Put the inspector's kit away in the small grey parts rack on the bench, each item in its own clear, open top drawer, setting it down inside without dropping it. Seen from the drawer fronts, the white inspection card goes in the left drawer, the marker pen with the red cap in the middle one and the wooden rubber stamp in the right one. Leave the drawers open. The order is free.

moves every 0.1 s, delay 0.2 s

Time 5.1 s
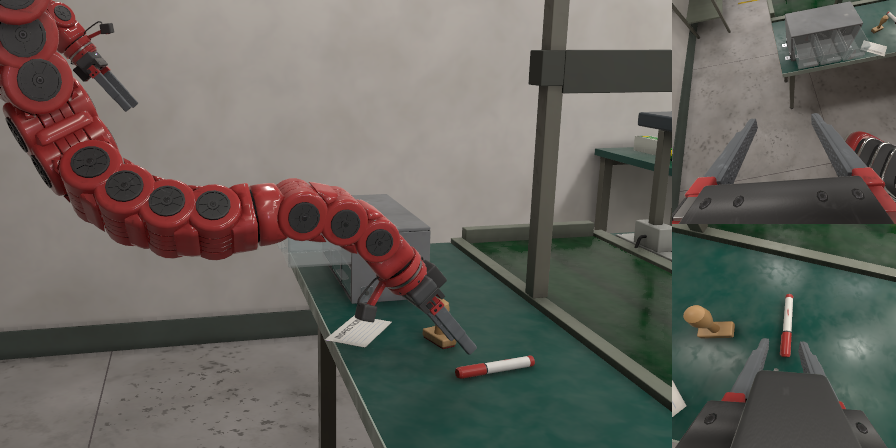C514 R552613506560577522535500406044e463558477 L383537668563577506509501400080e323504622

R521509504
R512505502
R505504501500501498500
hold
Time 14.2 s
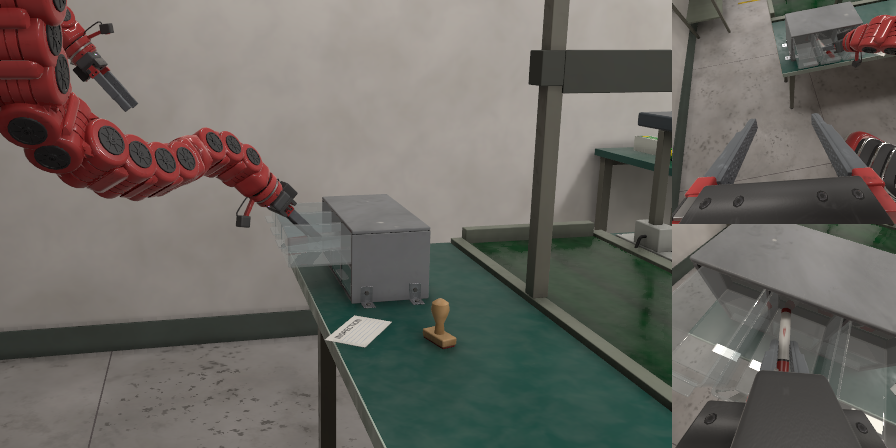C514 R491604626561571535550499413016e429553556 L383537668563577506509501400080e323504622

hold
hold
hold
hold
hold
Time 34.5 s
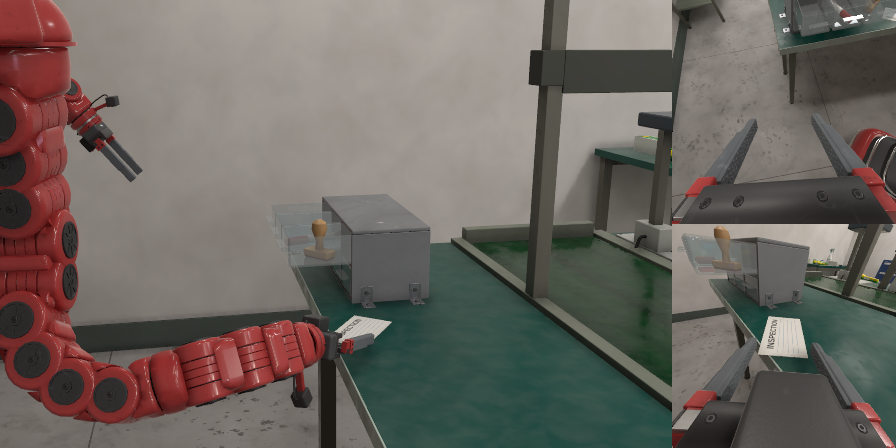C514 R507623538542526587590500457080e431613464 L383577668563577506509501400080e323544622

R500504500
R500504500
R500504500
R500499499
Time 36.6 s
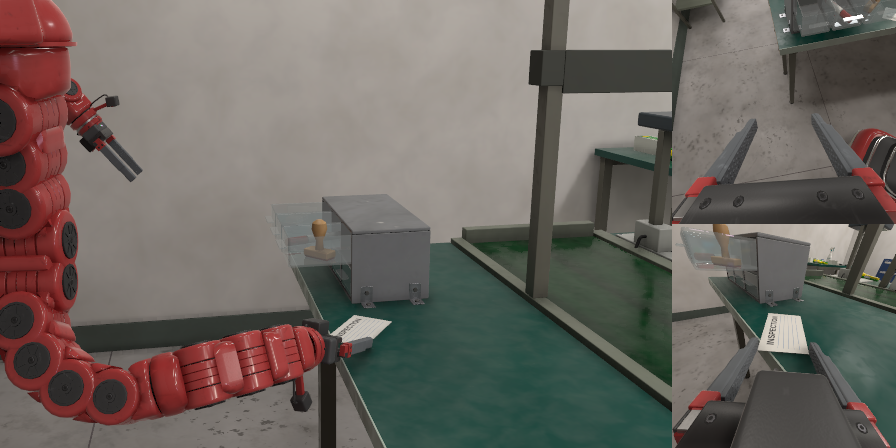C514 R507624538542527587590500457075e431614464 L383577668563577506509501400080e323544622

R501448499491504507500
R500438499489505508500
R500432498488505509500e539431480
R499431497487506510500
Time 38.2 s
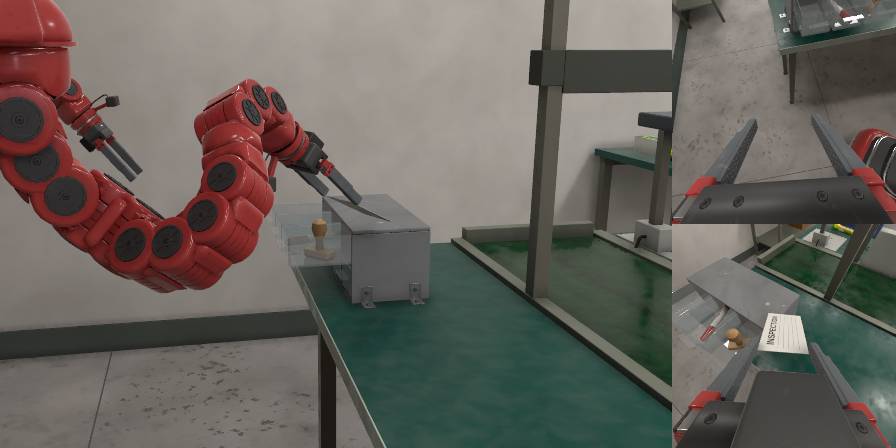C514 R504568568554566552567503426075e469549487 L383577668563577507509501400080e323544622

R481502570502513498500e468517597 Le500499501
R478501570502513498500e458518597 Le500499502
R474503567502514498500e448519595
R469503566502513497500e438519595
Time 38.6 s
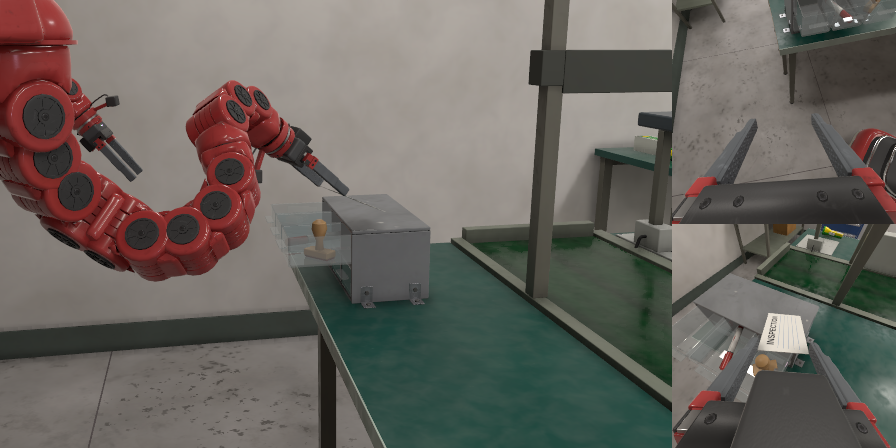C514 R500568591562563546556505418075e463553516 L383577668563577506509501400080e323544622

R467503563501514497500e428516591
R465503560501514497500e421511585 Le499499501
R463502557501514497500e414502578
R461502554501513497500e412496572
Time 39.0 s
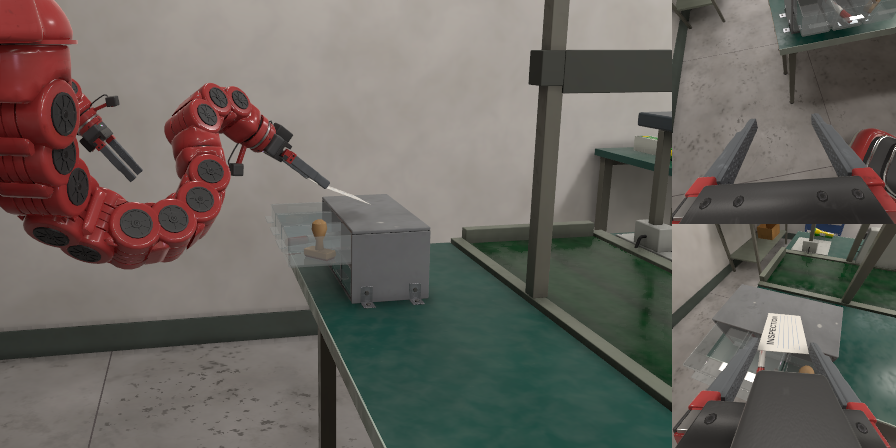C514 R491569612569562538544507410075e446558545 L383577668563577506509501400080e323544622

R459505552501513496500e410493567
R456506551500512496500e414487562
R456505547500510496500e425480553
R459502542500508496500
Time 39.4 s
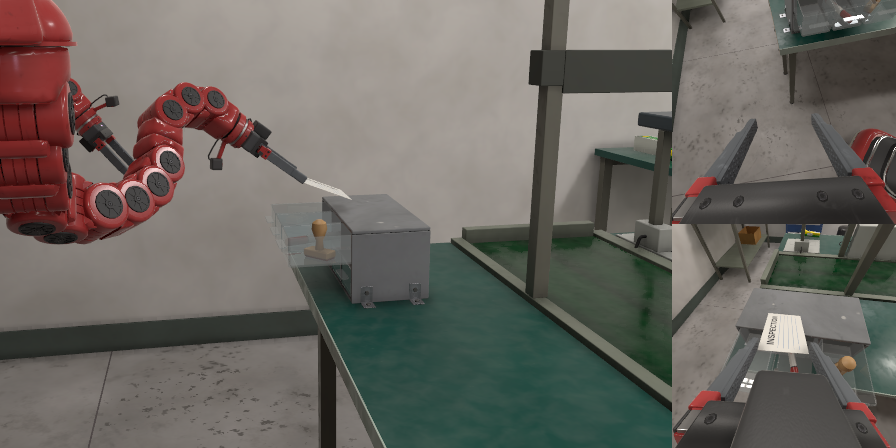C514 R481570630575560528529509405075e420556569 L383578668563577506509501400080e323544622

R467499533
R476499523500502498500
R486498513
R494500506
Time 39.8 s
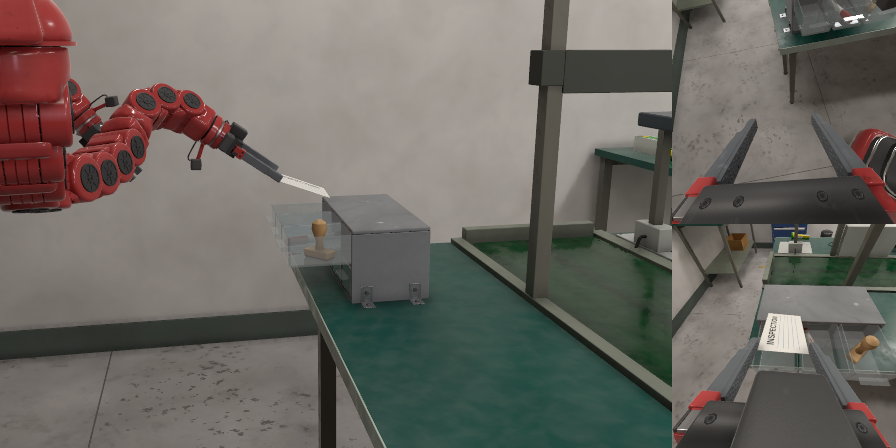C514 R469571642579558521519508402075e399549583 L383578669563577506509501400080e323544622

hold
hold
hold
R500499499
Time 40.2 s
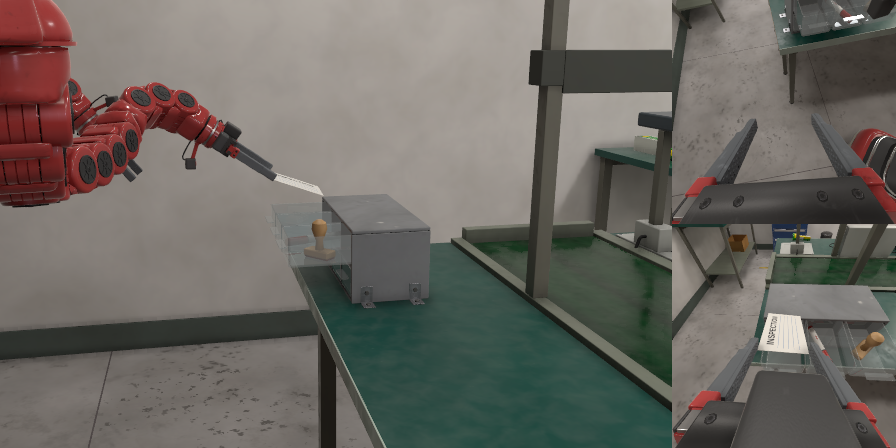C514 R466571645579557520519508402075e395546586 L383578668563577506509501400080e323544622

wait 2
R502504499500500502500
R503509499499500505500
R507518500498500509500
R508525501497500511500
R509527501498500511500
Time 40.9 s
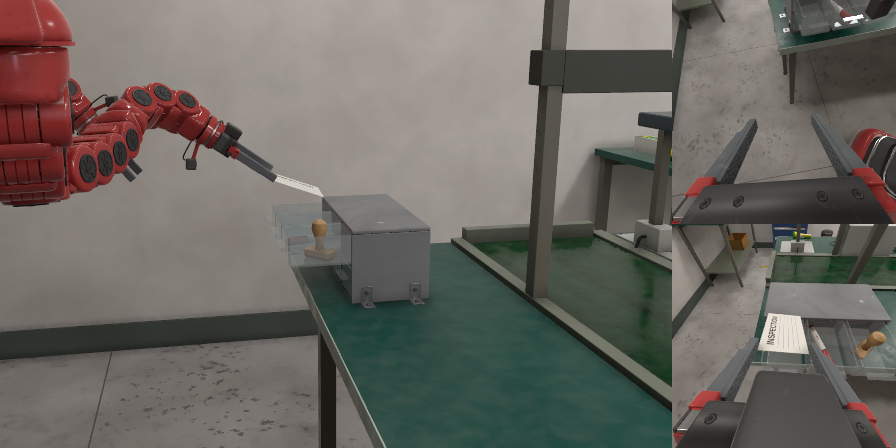C514 R467572645579558520519508402075e396545586 L383578668563577506509501400080e323544622

R508524500499500509500
R506523499499499507500
R506521499
R506519499500499503500
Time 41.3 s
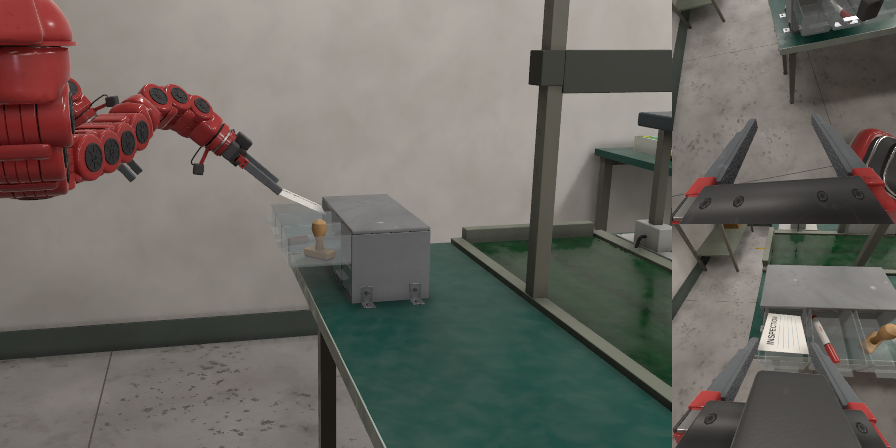C514 R469581646572567518518507402075e401541588 L383578669563577506509501400080e323544622

R505517499500500503500
R504511499
hold
hold
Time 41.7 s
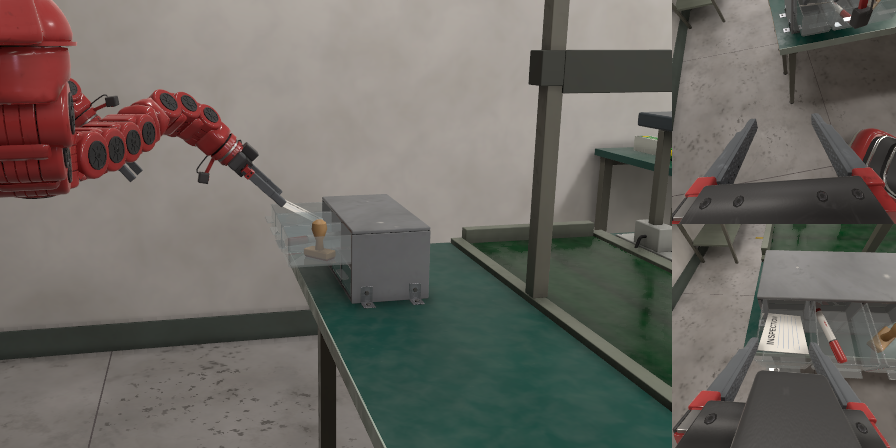C514 R471587646569570518518507402075e404542588 L383578668563577506509501400080e323544622

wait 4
R501498498
R501498497
hold
hold
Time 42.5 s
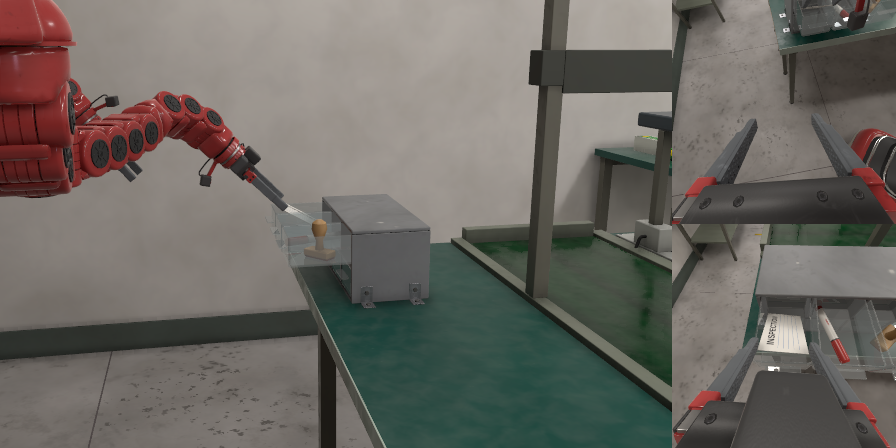C514 R472589646568571518518507402075e405541588 L383578668563577506509501400080e323544622

hold
R500499499500500500514
hold
hold
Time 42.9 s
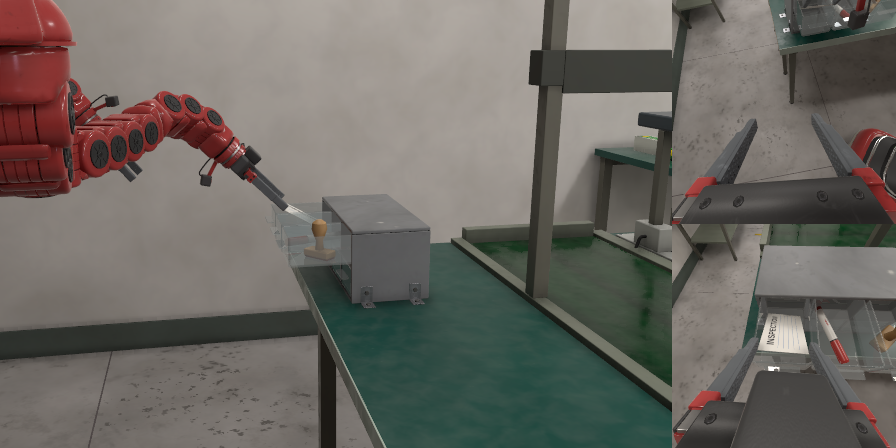C514 R472589646568571518518507402075e405542588 L383578668563577506509501400080e323544622

hold
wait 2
R498493497e498494501
R494487496e494491500
R486479495
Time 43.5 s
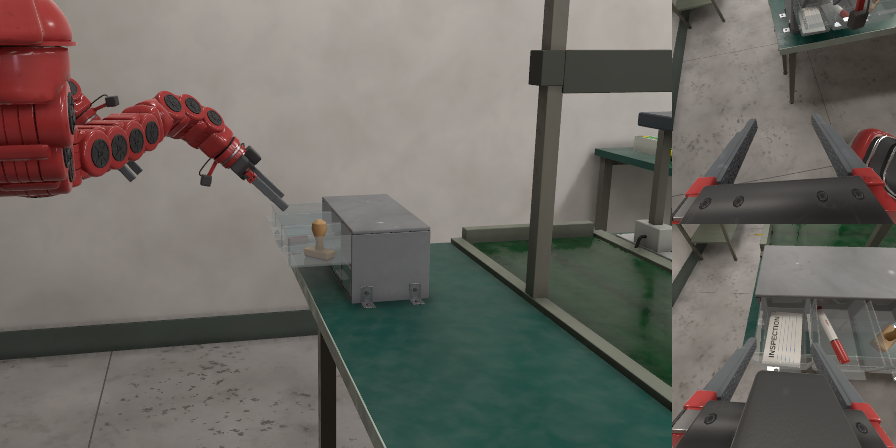C514 R472589646568571518518507402080e405541588 L383578668563577506509501400080e323544622

R478472494
R468468492
R461466490
R460471489
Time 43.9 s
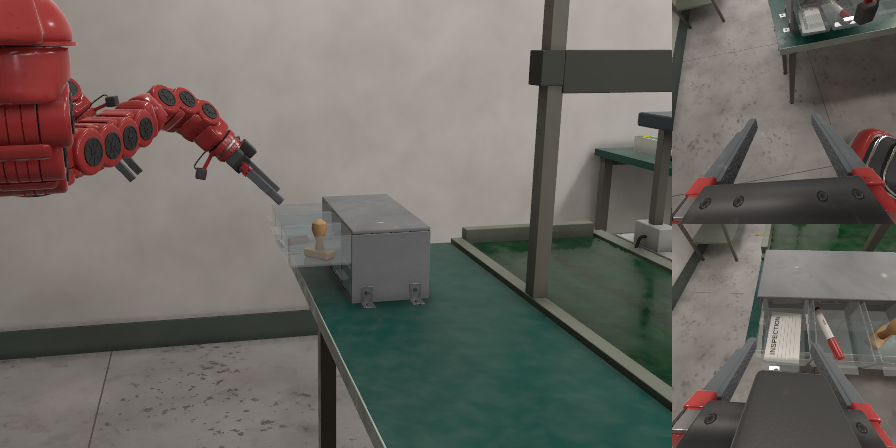C514 R469584645568571518518507402080e401539587 L383578668563577506509501400080e323544622

R463477490
R472484492
R481489495
R490493496
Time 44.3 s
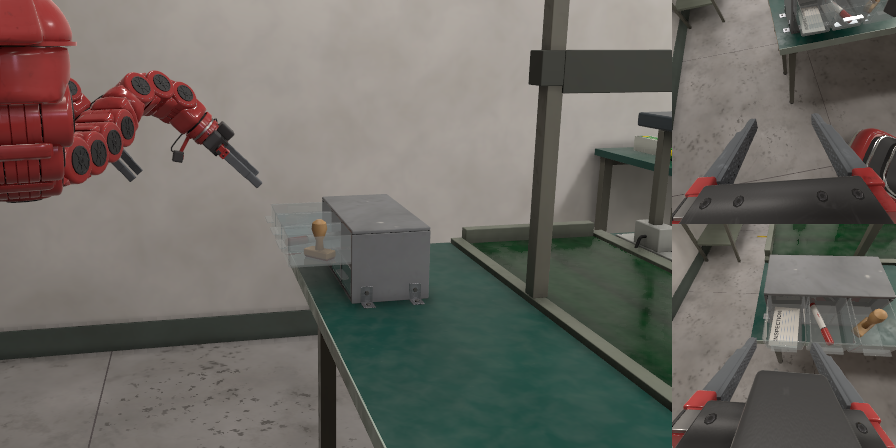C514 R457574643568571519519508402080e393540585 L383577668563577506509501400080e323544622

hold
R498498498
hold
hold
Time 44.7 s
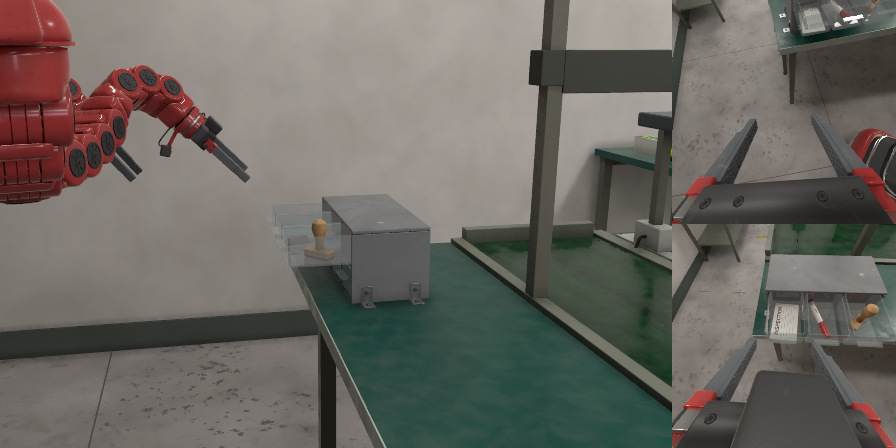C514 R452572642568571518518507402080e390539585 L383578668563577506509501400080e323544622

hold
hold
hold
hold
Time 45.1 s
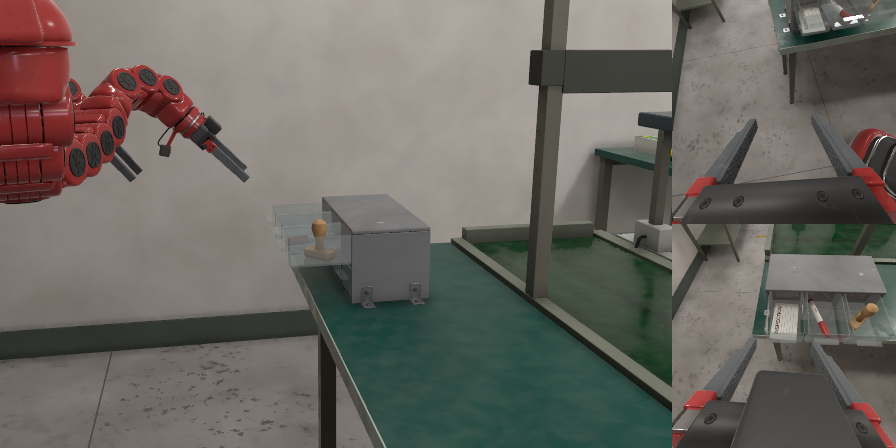C514 R452572642568571518518507402080e390539585 L383578668563577506509501400080e323544622

hold
hold
hold
hold
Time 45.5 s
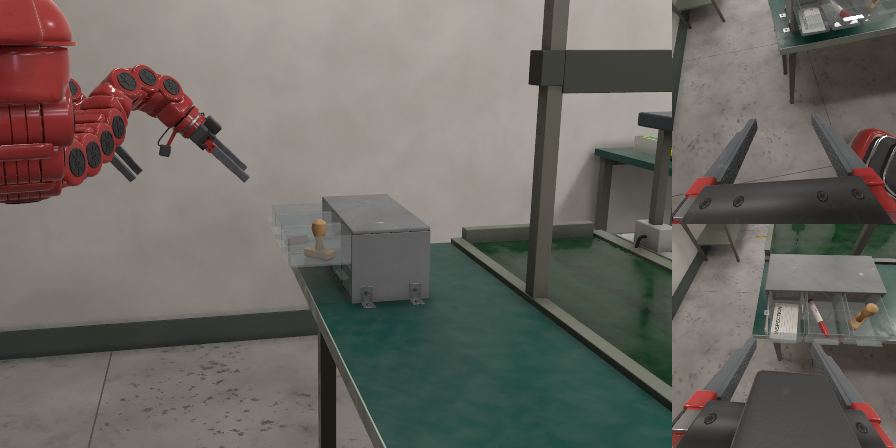C514 R452572642568571518518507402080e389539585 L383578668563577506509501400080e323544622

done
